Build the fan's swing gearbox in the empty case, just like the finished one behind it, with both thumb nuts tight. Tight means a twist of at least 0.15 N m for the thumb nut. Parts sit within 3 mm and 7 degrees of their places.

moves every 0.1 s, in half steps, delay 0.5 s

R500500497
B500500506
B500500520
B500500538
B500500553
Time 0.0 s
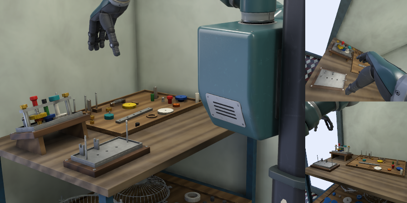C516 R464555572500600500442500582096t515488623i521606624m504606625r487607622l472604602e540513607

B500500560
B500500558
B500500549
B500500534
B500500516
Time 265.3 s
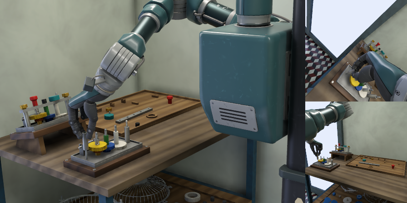C516 R451606553499600508413496548005t515536625i523557625m506556626r490542559l479541553e513526604

R501510499
R500508497
R500506497
R500506497
R501504499
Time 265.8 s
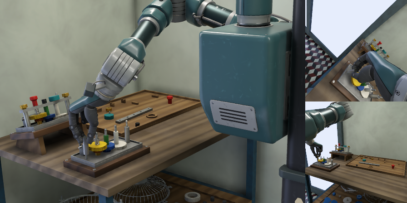C516 R451609554499600508413496548005t515536625i523557625m506556626r490542559l479541553e512528604

R501502499
hold
hold
Rt500505499i500498500l500500501
Rt500502500i500499500m500499500
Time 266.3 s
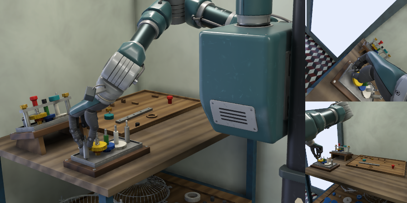C516 R451611554499600508413496548005t515536625i523557625m506556626r490542559l479541553e511530604

Rt500499500i500501500m500501500l500500499
Rt500499500l500500499
Rt500498500i500502500m500502500
Rt500498500i500503500m500503500
Rt500495500i500506500m500507500r500500501l500500501
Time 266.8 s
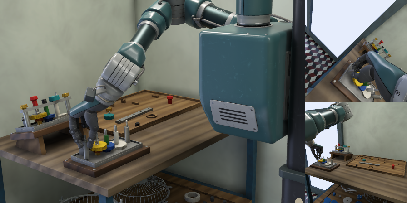C516 R451611554499600508413496548005t515536625i524557625m506556626r490542559l478541554e511530604

Rt500494499i500507500m500508499r500498503l501499504
Ri500505500r500499505
Rm500503499l500500503
Rr500500504l500500502
Rr500500502l500500502
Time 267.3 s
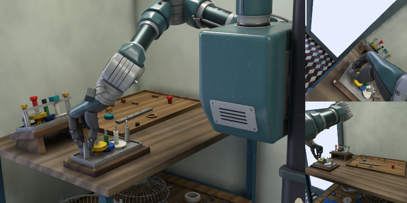C516 R451611554499600508413496548011t515533625i524560625m506559626r490542559l478541553e511530604

hold
R500492497r500500501
R500484497l500499501
R501470499
R501460499
R501458499
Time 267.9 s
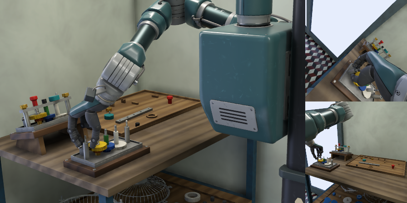C516 R451611554499600508413496548023t514528624i524565625m506566625r490541565l478540558e511530604

R500460497
R500474497
hold
hold
hold
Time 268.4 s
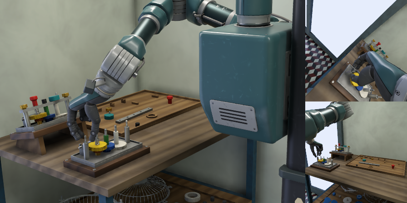C516 R451605554499600508413496548023t514528624i524565625m506566625r490541566l478539559e513526604

R502492513t501495500i500505500m500505500
R506486529
R510488555500502500500
R512494574497502500500t500498500i500502500
R512496586497504500500
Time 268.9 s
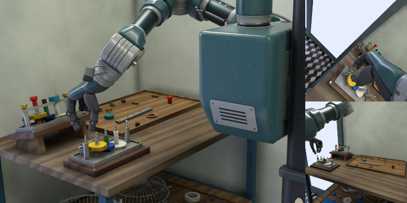C516 R451600554499600508413496548023t514528624i524565625m506566625r490541566l478539559e514523604

R515496588
R518498585500504500500
R521502582497504500500
R520508580497504500500
R523510579500504500500e561510530
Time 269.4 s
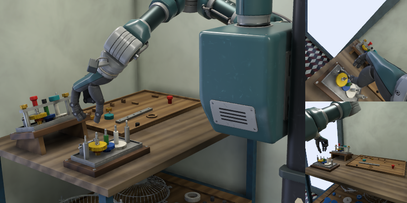C516 R453598568499600507413496549033t515523624i524571625m506571625r490541566l478539559e523523612

R523512579500504500500
R522512581497504500500
R522514584497504500500
R524514585500504500500
R523514582500504500500
